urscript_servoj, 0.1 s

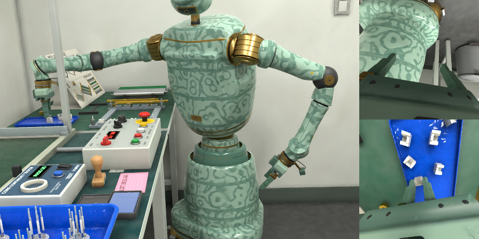R joints 85 60 -64 72 115 -114 -87, 584 -482 789, 0 0 -100, 72 70 0, 19. L joints -48 43 -19 96 141 -21 30, 28 258 485, 23 -59 -78, 93 37 -1, 110. Torso joints 167. Base. Camera 1360 1050 1165, -70 -67 -25, -68 73 -4
servoj([1.4866, 1.0512, -1.1159, 1.2625, 2.0090, -1.9899, -1.5206]) # right
rq_move(211) # right
servoj([-0.8443, 0.7568, -0.3275, 1.6746, 2.4619, -0.3724, 0.5300]) # left
rq_move(0) # left
set_torso([0.167])
set_base([0.000, 0.000, 0.0000])

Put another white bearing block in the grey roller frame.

servoj([1.4938, 1.0521, -1.1164, 1.2638, 2.0159, -1.9998, -1.5145]) # right
rq_move(231) # right
set_base([0.000, 0.000, -0.0004])
